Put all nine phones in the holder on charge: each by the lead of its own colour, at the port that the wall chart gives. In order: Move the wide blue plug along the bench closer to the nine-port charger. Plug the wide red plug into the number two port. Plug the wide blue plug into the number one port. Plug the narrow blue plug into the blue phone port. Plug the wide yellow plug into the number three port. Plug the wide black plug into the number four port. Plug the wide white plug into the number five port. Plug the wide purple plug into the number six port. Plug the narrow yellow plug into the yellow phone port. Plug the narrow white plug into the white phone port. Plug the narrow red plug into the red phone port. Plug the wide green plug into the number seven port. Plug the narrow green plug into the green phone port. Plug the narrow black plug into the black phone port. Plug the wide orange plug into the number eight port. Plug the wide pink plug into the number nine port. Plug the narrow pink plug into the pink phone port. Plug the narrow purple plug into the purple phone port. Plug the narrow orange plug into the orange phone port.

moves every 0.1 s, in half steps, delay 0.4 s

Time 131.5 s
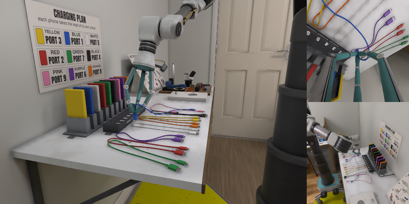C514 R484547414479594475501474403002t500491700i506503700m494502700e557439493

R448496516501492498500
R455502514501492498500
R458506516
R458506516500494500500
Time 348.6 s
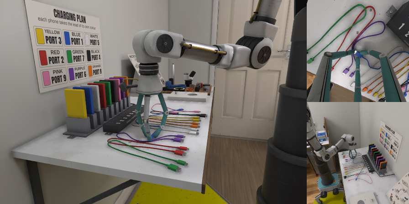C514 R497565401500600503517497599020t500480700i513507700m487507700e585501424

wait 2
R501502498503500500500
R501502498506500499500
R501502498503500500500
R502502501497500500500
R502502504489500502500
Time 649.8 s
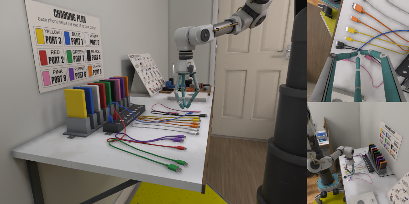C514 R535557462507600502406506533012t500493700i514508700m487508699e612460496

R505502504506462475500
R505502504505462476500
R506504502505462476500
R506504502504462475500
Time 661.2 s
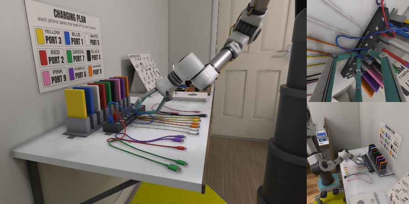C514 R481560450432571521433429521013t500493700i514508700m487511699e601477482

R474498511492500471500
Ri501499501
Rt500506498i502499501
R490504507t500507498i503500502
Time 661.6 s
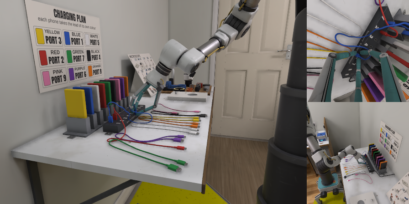C514 R479559450451586515418449525017t500487701i513508700m487511699e589471486

Ri504500502
Ri504502502
Rt500507498i497500500m500497501
R492506507i494498500m502496501
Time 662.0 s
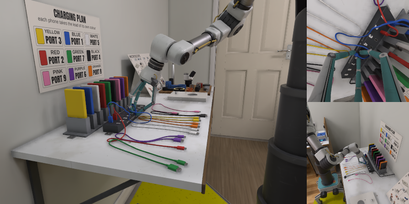C514 R479559450458590513414456526018t500484702i512506700m487511699e585469486

Rm503496500
R494506508t500507498i495497500m505497500
Ri495497500m505497500
Rt500507498i494496500m505497500
Rt500507498m505497500
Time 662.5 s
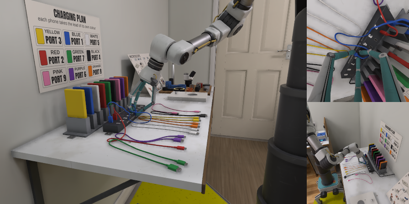C514 R478559450457590513414456526016t500482702i510506700m488507700e585469486

Rt500507498i494495499m505497500
Rt500507498i493495499m505497500
Rt500507498m505496500
Rt500507498i493495499m506496499
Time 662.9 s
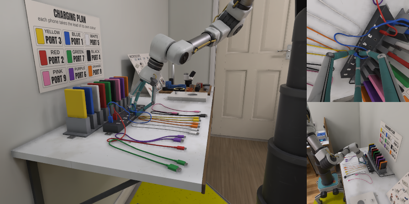C514 R478559450457590513414455526011t500481702i507505701m493504700e585469486

R499510504t500512496i491494495m508495496
R502510504t500515495i488493494m511494495
R505510504m511494495
R506508502
R506506502
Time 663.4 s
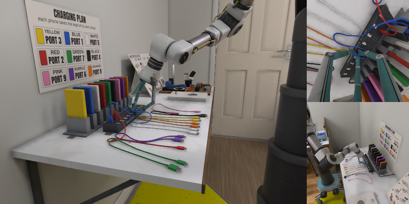C514 R478558451457589513415455526008t500479702i505503701m495502701e585469486

R508506503t500512497
R509504502
R512504501
R513502500
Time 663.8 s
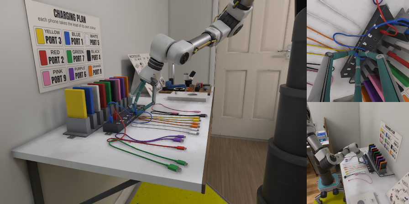C514 R478558451457589513415455526005t500483700i504503700m496503700e586469487

R514500498
R515500496i488493495m511493495
R514498498t500509497i487492494m513493494
Rt500511497i486491494m514492494
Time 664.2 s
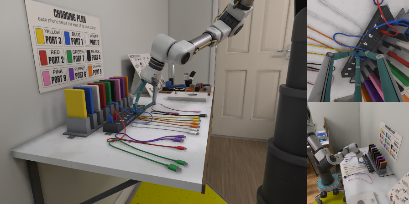C514 R479558451457589513415455526003t500486700i504503700m496503700e587469487

Rt500512496i484490493m515491493
Rt500513495i483490492m517491492
R503502500t500514495i482489491m518490491
Rt500515495i480488491m520489491
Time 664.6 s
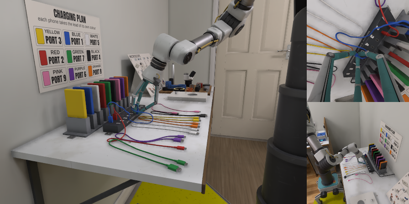C514 R482558450457589513414455526002t500487699i504503700m496502700e588469487

R504498498i479487490m521488490
R509474482499506502500t500516494i478487489m522487489
R512450464497514500500t500517493i477486487m523487488
R514430448496520502500t500519493i475485487m525486487
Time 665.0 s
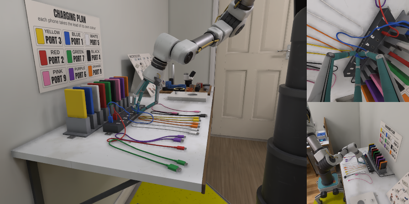C514 R482558450457589513414455526002t500487699i504503700m496502700e588469487

R513424440497522500500t500519493i474485486m526485487e473512482
R503422432496528502500t500520492i473484485m527485485e458522469
R489422424496534502500t500521492i472483484m528484485e440532450
R474426418495540504500t500522491i471482483m530483483e424542428
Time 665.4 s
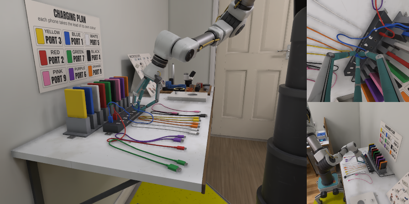C514 R483553446457589514416455530001t500488699i503503700m496502700e588470487

R463432412493544502500t500523491i469482483m531482483e410544410
R456434412493546502500t500524490i468481481m532482482e402540397
R451434411493546502500t500525489i467480480m533481480e401534389
R453434410495546504500t500526489i466480479m534480480e400524383
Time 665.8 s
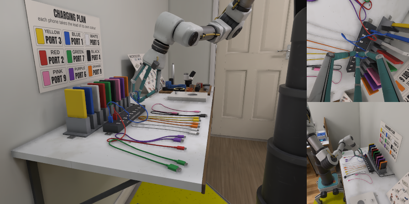C514 R482539435459589519423455545001t500488699i503503700m496502700e580475480

R453434412494548505500t500527489i465479478m536480479
R455436414492548504500t500528488i464478477m537479477
R453438420492546504500i462477476m538478476
R448444436493546502500t500529487i461477475m539477475e404466411
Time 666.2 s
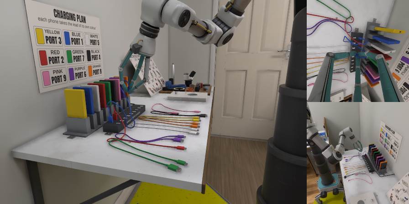C514 R475527420464590526439456566000t500489698i503503700m496502700e564481462

R444452458495546504500t500531486i460476473m540477474e396434455
R436464492495546504500i459475473m541476473e410428477
R432478521494546505500t500532485i458475471m542476472e434444478
R431490546492542504500t500533485i457474471m543475471e456462479
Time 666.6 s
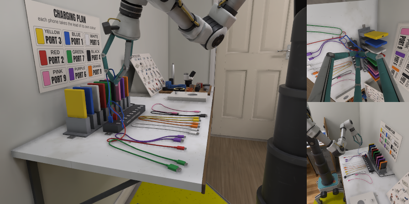C514 R465515404471590532464459584000t500489698i503503700m496502699e549481442

R435498561492538504500t500534484i456473469m544474470e466468485
R435504571494536505500t500535483i455473468m545474468e470468490
R437508575494534505500t500536483i454472467m546473468e469466492
R437508575495534504500t500536482i453472466m547472466
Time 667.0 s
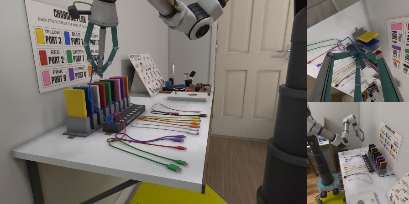C514 R454510405479591536489461592000t500489698i503503700m496502699e536471438

R439508572495532504500t500537481i452471464m548472465
R449516562495528504500
R461526548496522505500t500537482i452471465
R478534529
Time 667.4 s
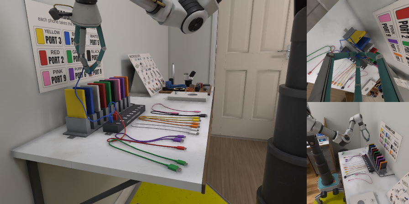C514 R444511416484592536507464593000t500490698i503503700m497502699e531466437

R492536514
R500528503
hold
hold
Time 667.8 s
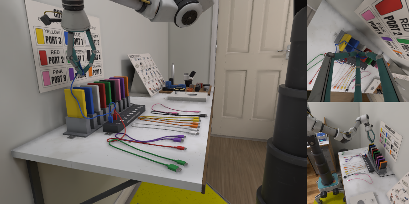C514 R435515426489593536524467591000t500490697i503503700m497503699e528462435

hold
hold
hold
hold
